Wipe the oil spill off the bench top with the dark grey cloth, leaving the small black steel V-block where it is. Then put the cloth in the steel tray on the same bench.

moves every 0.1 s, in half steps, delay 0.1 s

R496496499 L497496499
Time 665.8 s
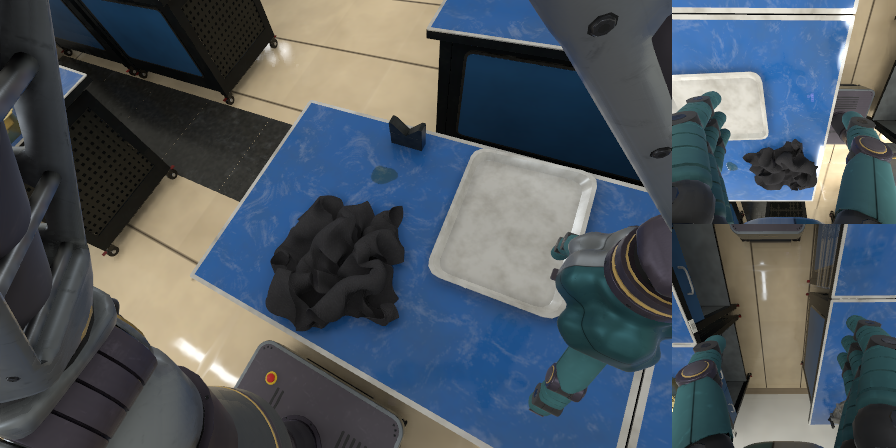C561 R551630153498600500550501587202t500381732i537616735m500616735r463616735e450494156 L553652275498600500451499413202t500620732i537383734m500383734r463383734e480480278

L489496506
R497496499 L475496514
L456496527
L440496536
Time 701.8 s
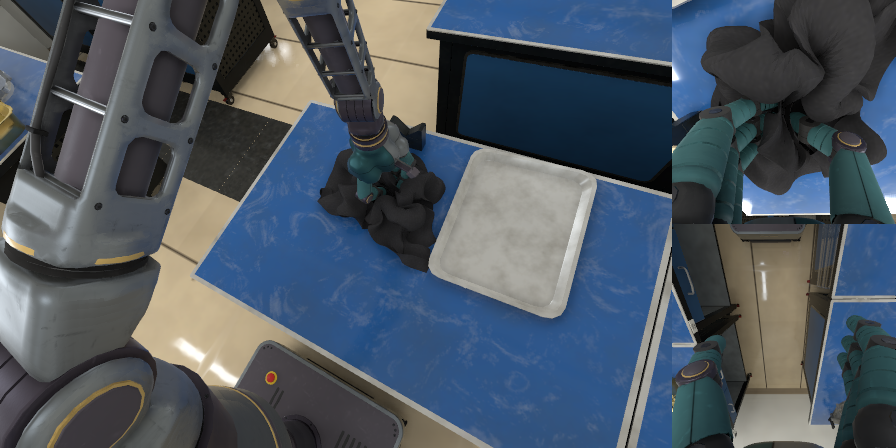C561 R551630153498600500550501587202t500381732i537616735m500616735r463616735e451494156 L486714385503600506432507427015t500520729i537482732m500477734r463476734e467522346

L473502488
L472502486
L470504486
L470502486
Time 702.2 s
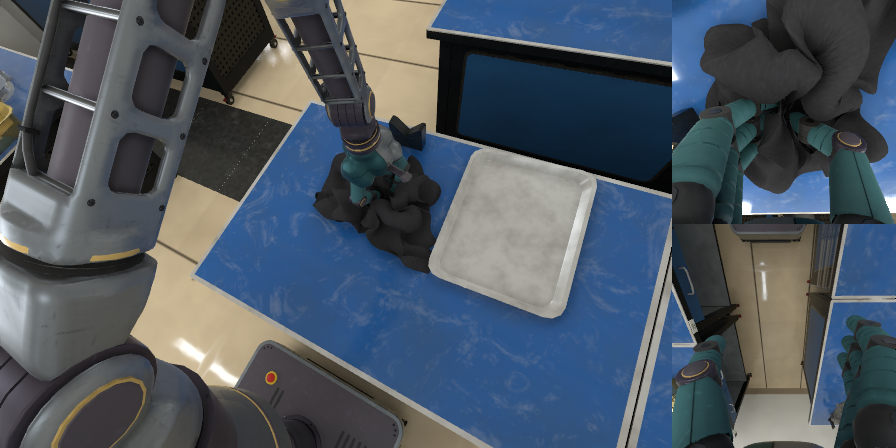C561 R551630153498600500550501587202t500381732i537616735m500616735r463616735e451494156 L481714383503600506432507427015t500520729i537482732m500477734r463476734e464520347

L472502484
L473504481
L477504482
L479504481
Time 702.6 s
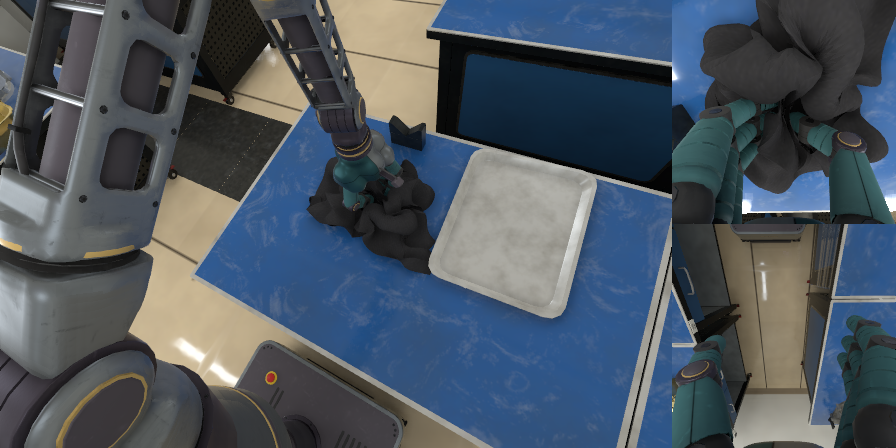C561 R551630153498600500550501587202t500381732i537616735m500616735r463616735e451494156 L477714380504600506432507427015t500520729i537482732m500477734r463476734e461519348

L479504481
L481504479
L481504479
L481504479498498501500
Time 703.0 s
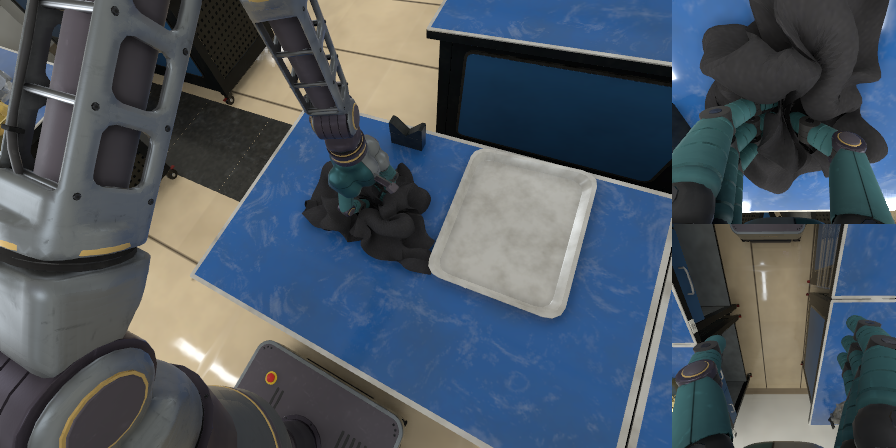C561 R551630153498600500550501587202t500381732i537616735m500616735r463616735e451494156 L474714376504600506432507427015t500520729i537482732m500477734r463476734e458518348

L481504481
L481504479
L479504480498498501500
L480504477
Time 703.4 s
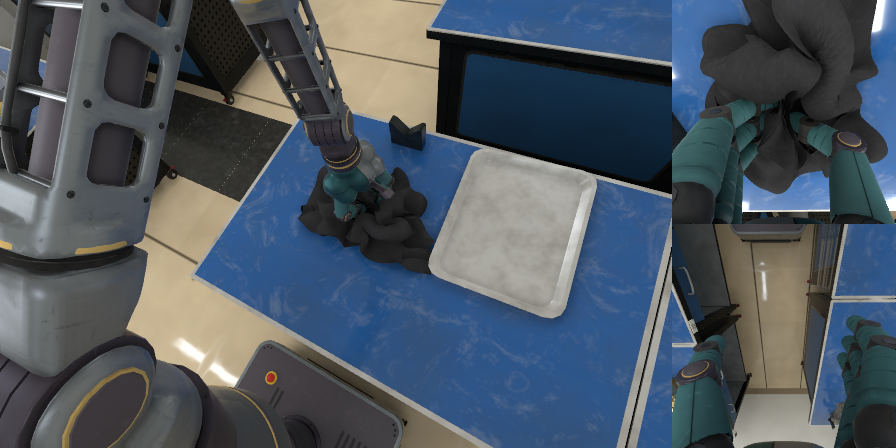C561 R551630153498600500550501587202t500381732i537616735m500616735r463616735e451494156 L471714372504600506434507426015t500520729i537482732m500477734r463476734e455517349

L482504476
L483504478498498501500
L482502476
L482502476498498501500
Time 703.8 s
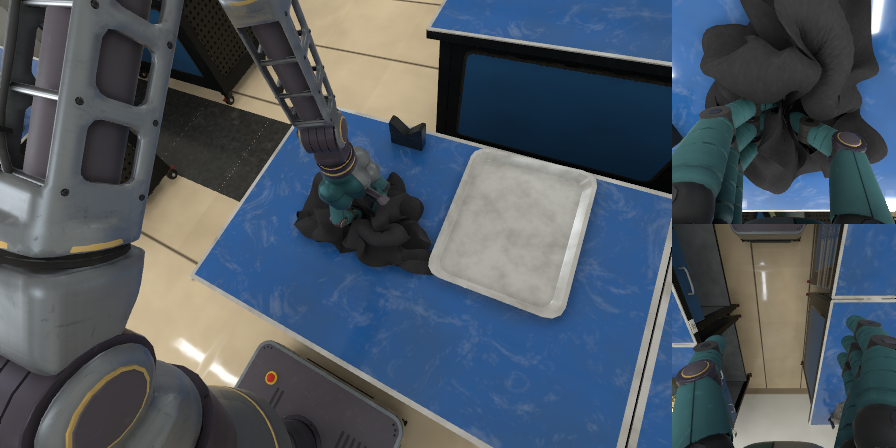C561 R551630153498600500550501587202t500381732i537616735m500616735r463616735e451494156 L468714368504600506435507425015t500520729i537482732m500477734r463476734e453517349

L482502476498498501500
L483502478
L484502482500498500500
L487502485
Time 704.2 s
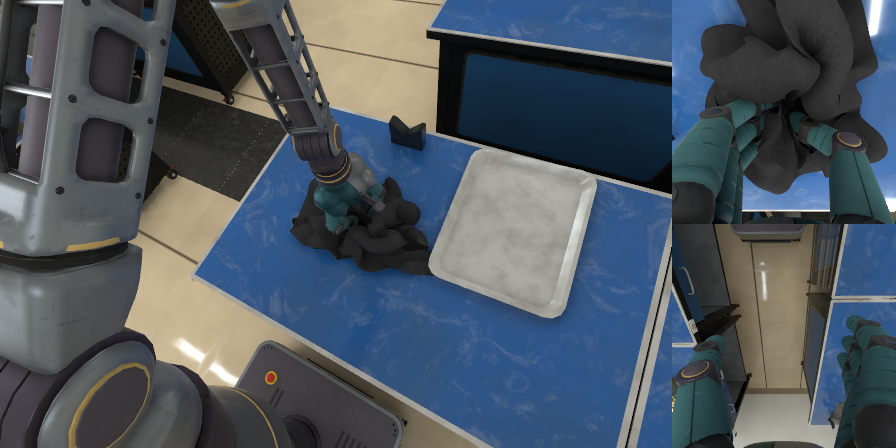C561 R551630153498600500550501587202t500381732i537616735m500616735r463616735e451494156 L465714365504600506435507424015t500520729i537482732m500477734r463476734e452516350

L489502487498498501500
hold
hold
hold
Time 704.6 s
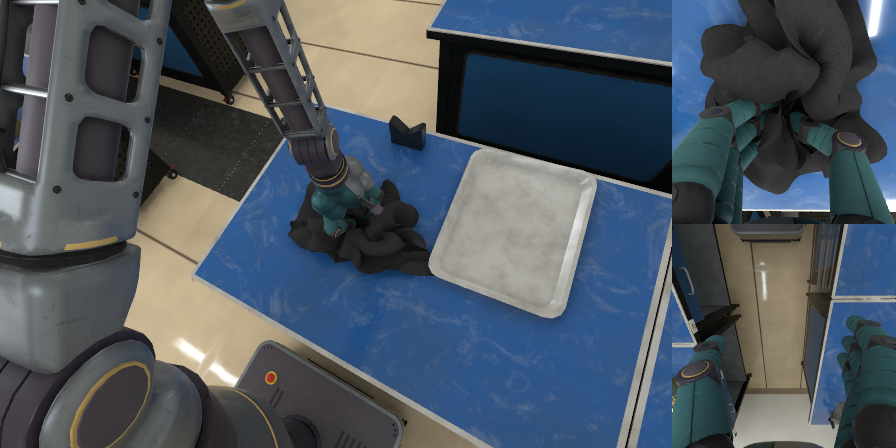C561 R551630153498600500550501587202t500381732i537616735m500616735r463616735e451494156 L464714363504600506436507423015t500520729i537482732m500477734r463476734e451516350

hold
L495490497
L496476499
L496460501499500503500i500506498
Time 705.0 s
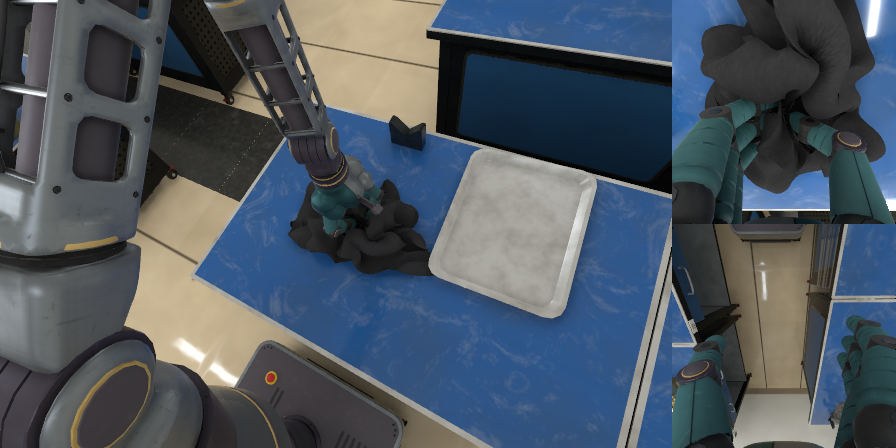C561 R551630153498600500550501587202t500381732i537616735m500616735r463616735e451494156 L464713363503600505436506423015t500520729i537481732m500477734r463476734e451515350

L497446499499502503500
L502434499499504503500
L499428498498504501500t500485494m500511496
L502426499498504501500
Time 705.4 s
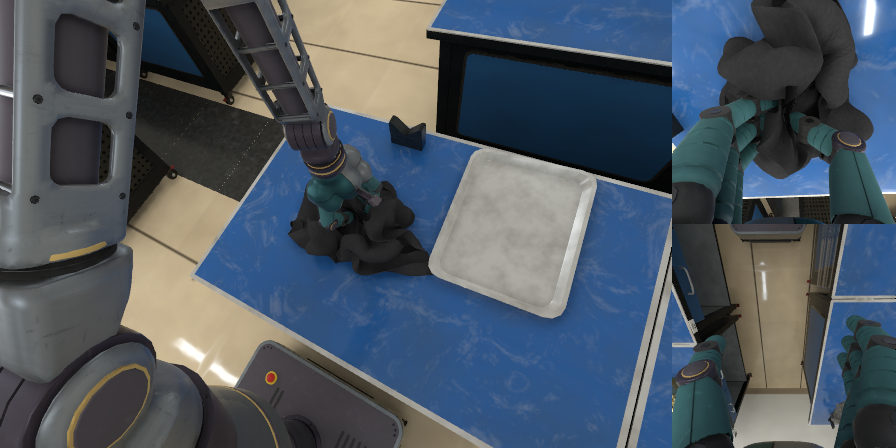C561 R551630153498600500550501587202t500381732i537616735m500616735r463616735e451494156 L464702363502600505435505424015t500520729i537481733m500477734r463476734e452506343

L500428500499506503500
L504428501497508503500
L507430502497508503500
L505430503499508503500
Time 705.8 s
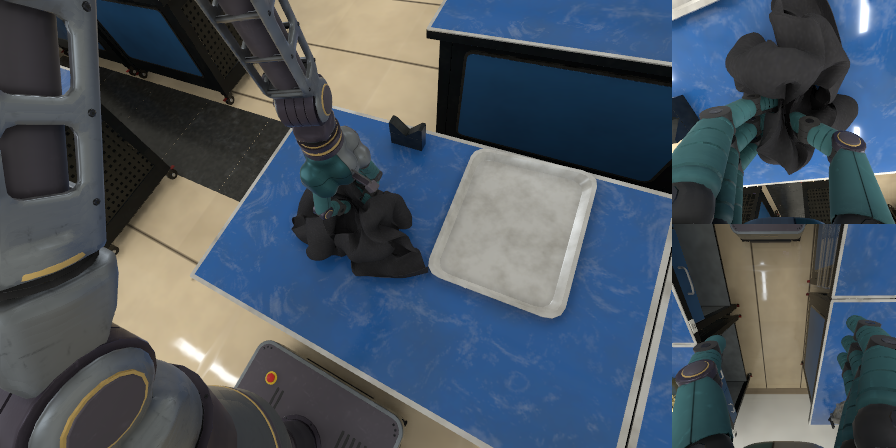C561 R551630153498600500550501587202t500381732i537616735m500616735r463616735e451494156 L465687363502600504431504427015t500520729i537482733m500477734r463476734e451494332

L504430501498508501500
L508428499498510501500
L511430501499510503500
L513430500499512503500
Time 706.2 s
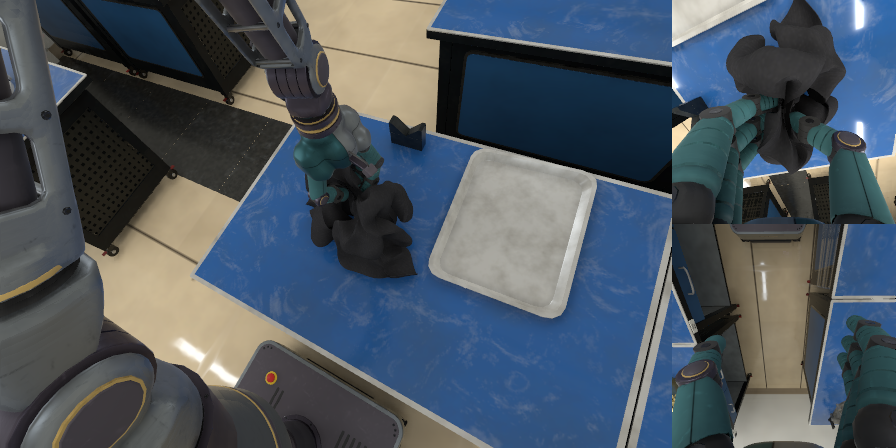C561 R551630153498600500550501587202t500381732i537616735m500616735r463616735e451494156 L467673363502600503427503432015t500520729i537482733m500477734r463476734e449484321

L512432498497512503500
L510432499497514503500
L514430498498516501500
L516428497498518501500
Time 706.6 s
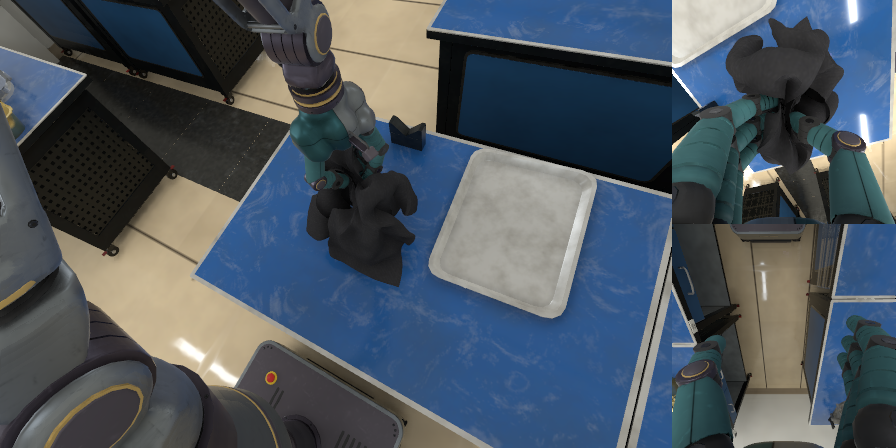C561 R551630153498600500550501587202t500381732i537616735m500616735r463616735e451494156 L470659363500600502421501439015t500520729i537482733m500477734r463476734e446477311

L518428496498518501500
L520430498499520503500
L521430500499522503500
L522432497498522501500
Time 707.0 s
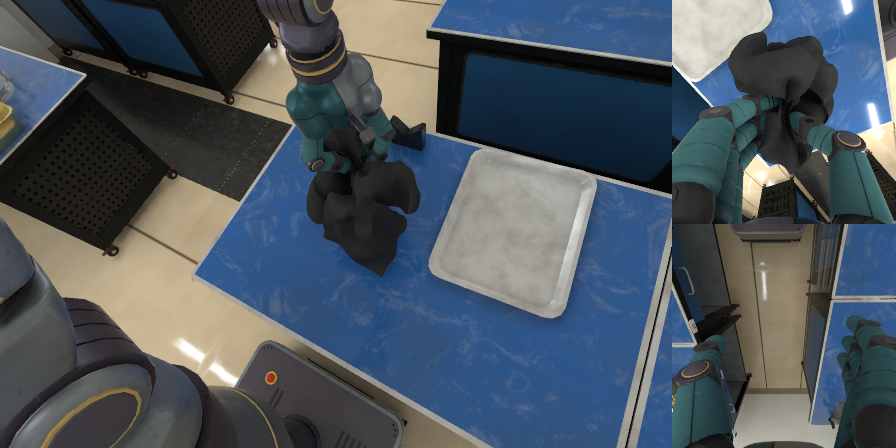C561 R551630153498600500550501587202t500381732i537616735m500616735r463616735e451494156 L475643362500600502412500453014t500520729i537482732m500478734r463476734e439469300

L523434495498522501500
L523434493498524501500
L525432492499524503500
L525436494498524501500
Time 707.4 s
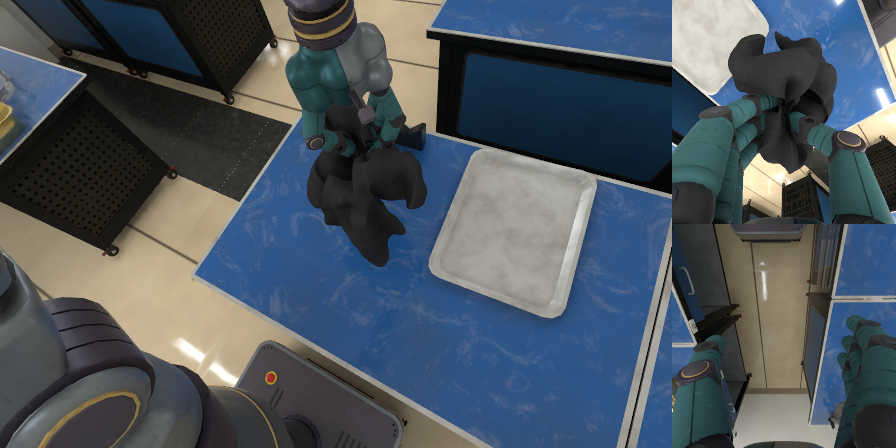C561 R551630153498600500550501587202t500381732i537616735m500616735r463616735e451494156 L480632361499600501406500466014t500520729i537482732m500478734r463476734e435466295

L522444495498522501500
L516456497498518501500
L511470496500512500500
L506482498500506500500
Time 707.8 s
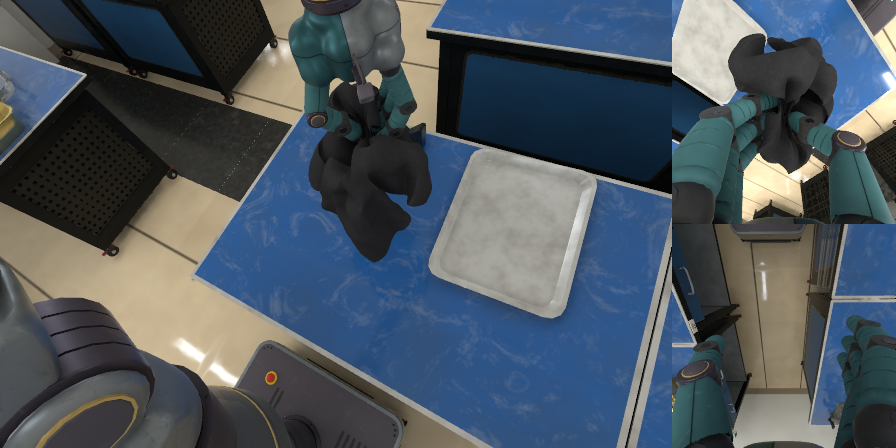C561 R551630153498600500550501587202t500381732i537616735m500616735r463616735e451494156 L485621360499600501402499481014t500520729i537482732m500478734r463476734e432464290

L499492498
hold
hold
hold
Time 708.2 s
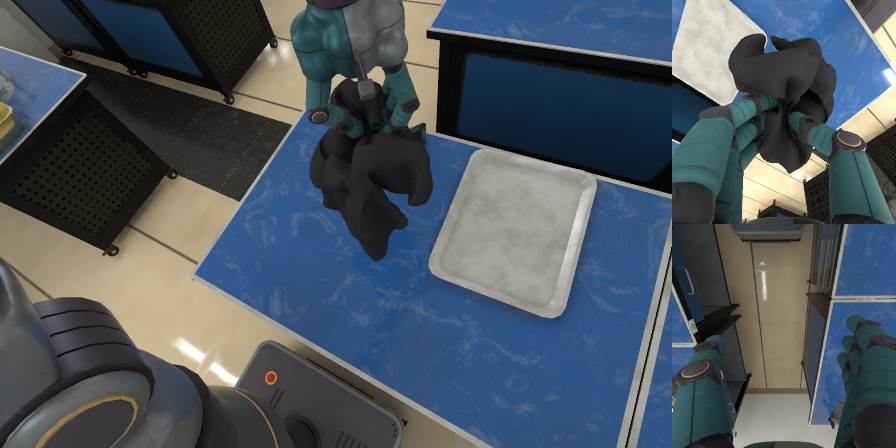C561 R551630153498600500550501587202t500381732i537616735m500616735r463616735e451494156 L485620360499600501402499482014t500520729i537482732m500478734r463476734e432464290

hold
hold
hold
hold
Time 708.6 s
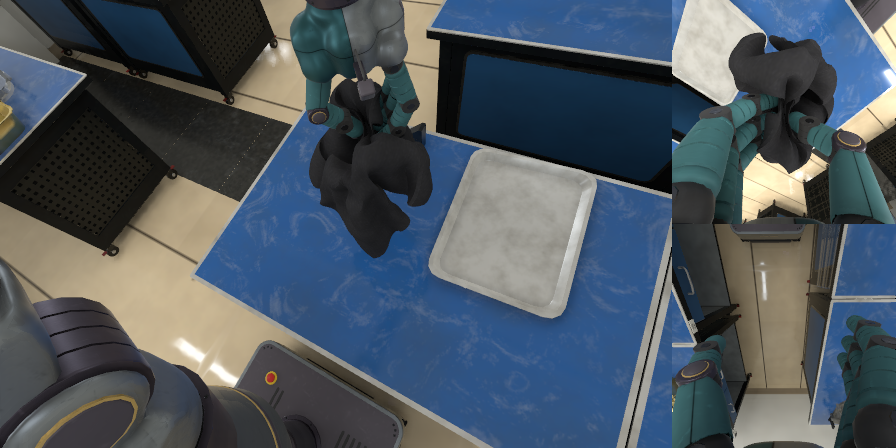C561 R551630153498600500550501587202t500381732i537616735m500616735r463616735e451494156 L485620360499600501402499482014t500520729i537482732m500478734r463476734e432464290

hold
hold
hold
hold
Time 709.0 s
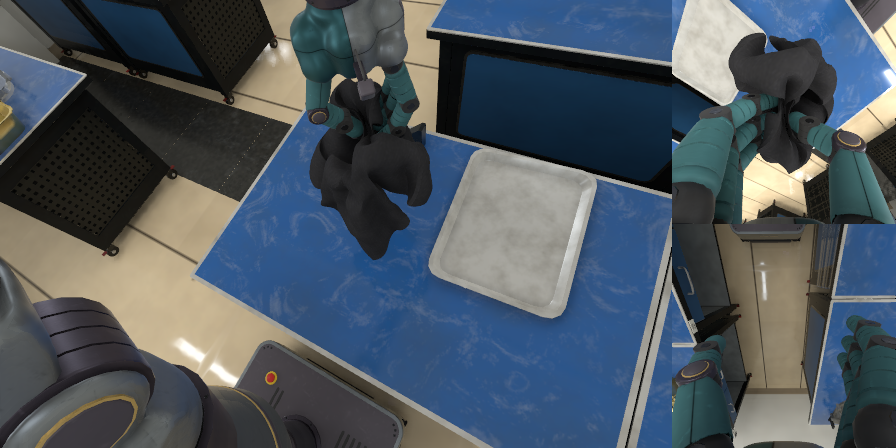C561 R551630153498600500550501587202t500381732i537616735m500616735r463616735e451494156 L485620360499600501402499482014t500520729i537482732m500478734r463476734e432464290

hold
hold
hold
hold
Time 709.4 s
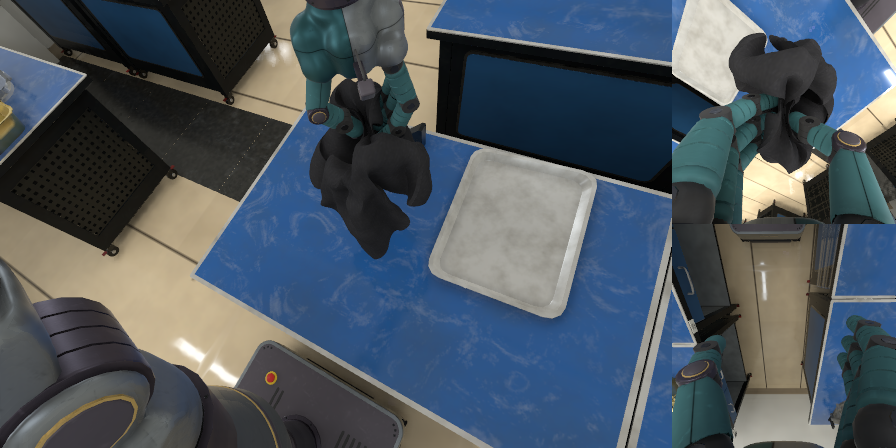C561 R551630153498600500550501587202t500381732i537616735m500616735r463616735e451494156 L485620360499600501402499482014t500520729i537482732m500478734r463476734e432464290

hold
hold
hold
hold
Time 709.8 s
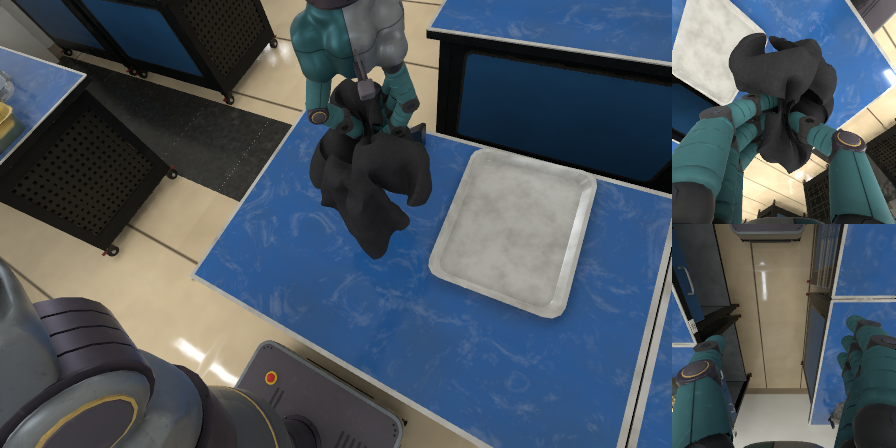C561 R551630153498600500550501587202t500381732i537616735m500616735r463616735e451494156 L485620360499600501402499482014t500520729i537482732m500478734r463476734e432464290

hold
hold
L508494498500504500500
L518494496500506500500
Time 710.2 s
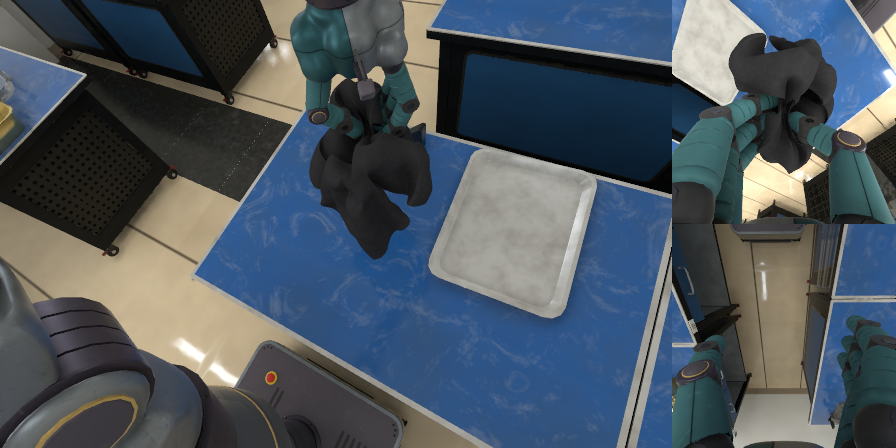C561 R551630153498600500550501587202t500381732i537616735m500616735r463616735e451494156 L486620360499600501401499483014t500520729i537482732m500478734r463476734e432464290

L532496496500510500500
L543498497500512500500
L553496494500516500500
L556496492500516500500r500512496
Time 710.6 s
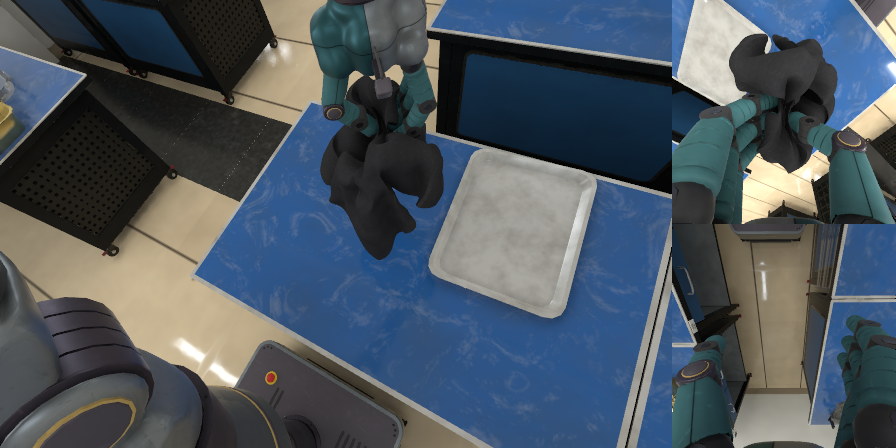C561 R551630153498600500550501587202t500381732i537616735m500616735r463616735e451494156 L495621359498600501400498491014t500520729i537482732m500478734r463476734e435466293

L560494491501516497500
L561496489501516497500
L560496489501516497500
L560496489499516498500
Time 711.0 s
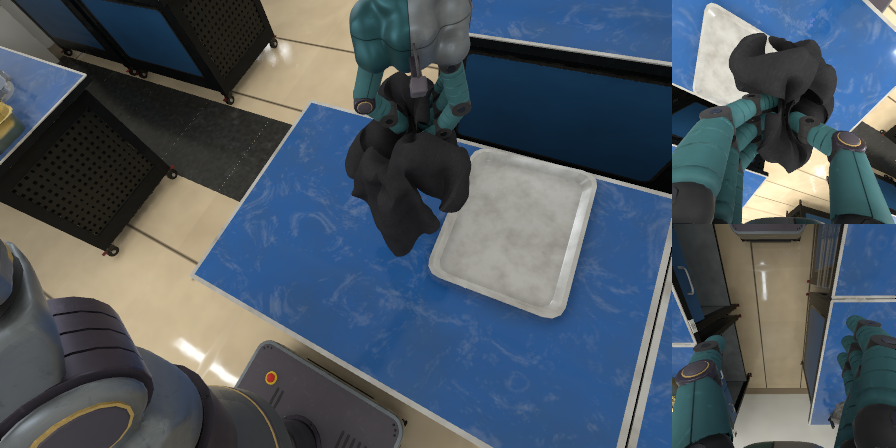C561 R551630153498600500550501587202t500381732i537616735m500616735r463616735e451494156 L507620358498600501400498502014t500520729i537482732m500478734r463476734e439468296

L558496490499516498500
L556496490501514497500
L553496489501514497500
L555498487501514497500
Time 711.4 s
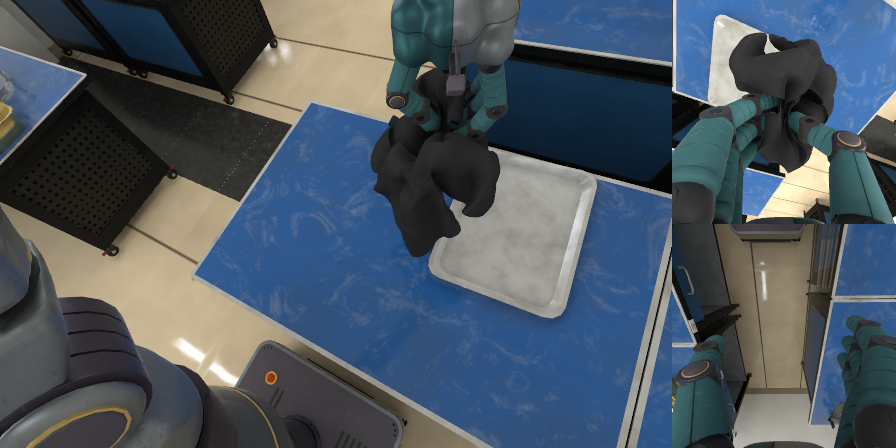C561 R551630153498600500550501587202t500381732i537616735m500616735r463616735e451494156 L519621356498600501401498512014t500520729i537482732m500478733r463476734e445471299

L555496489501514497500
L555494489499514498500
L555496489499514498500
L558500490501512497500
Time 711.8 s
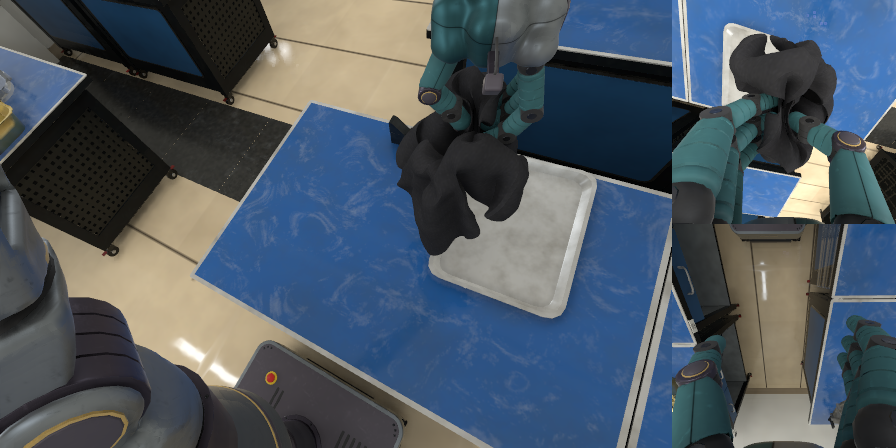C561 R551630153498600500550501587202t500381732i537616735m500616735r463616735e451494156 L532620354498600501403498523014t500520729i537482732m500478733r463476734e451474302

L555506489501512497500
L555506487501512497500
L553510487501512497500
L553512489501512497500
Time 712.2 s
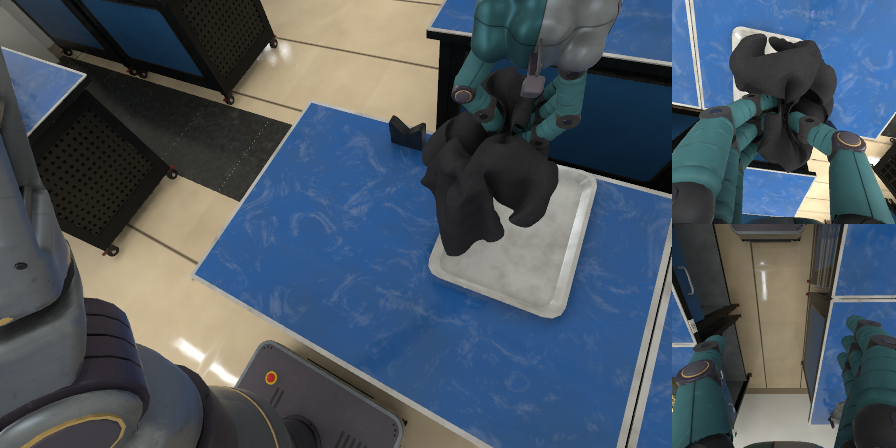C561 R551630153498600500550501587202t500381732i537616735m500616735r463616735e451494156 L544623352498600501405498531014t500520729i537482732m500478733r463476734e458478305

L554516491501512497500
L551520490499512498500
L549520488499510496500
L542516488501508496500e533530517
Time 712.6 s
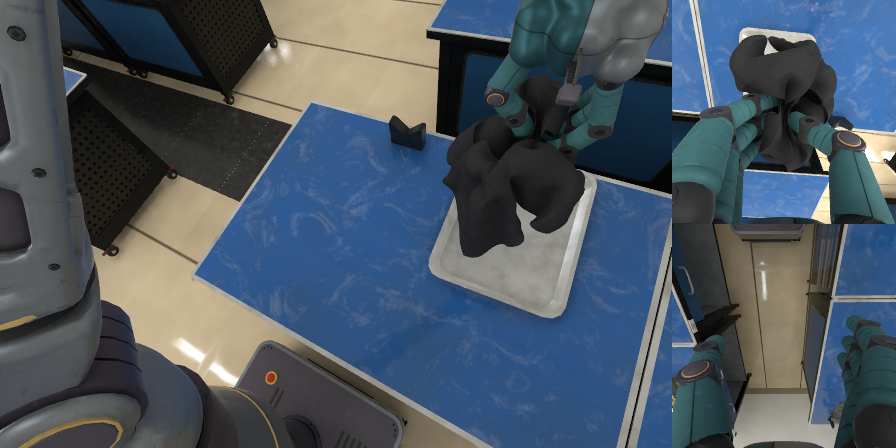C561 R551630153498600500550501587202t500381732i537616735m500616735r463616735e450494156 L557628350498600501408498540014t500520729i537482732m500478733r463476734e469486309

L533510491503506495500
L523506493501504497500
L513500494
L501498497501502497500
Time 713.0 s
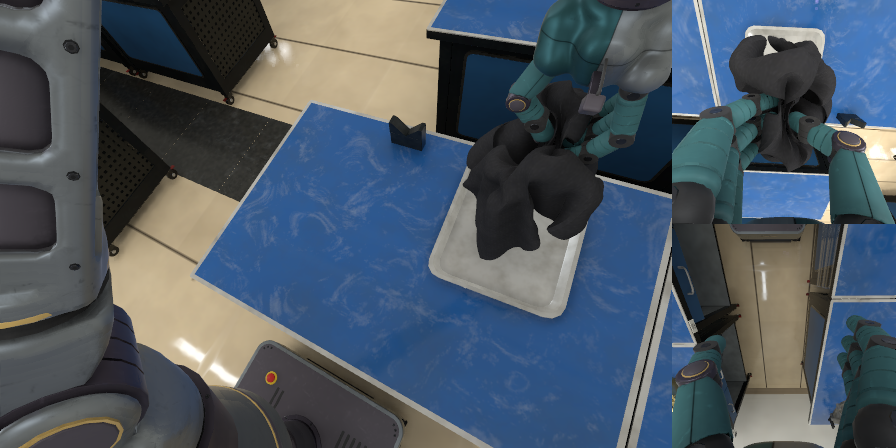C561 R551630153498600500550501587202t500381732i537616735m500616735r463616735e450494156 L563630349499600501410499543014t500520729i537482732m500479733r463476734e472489311

hold
hold
hold
hold
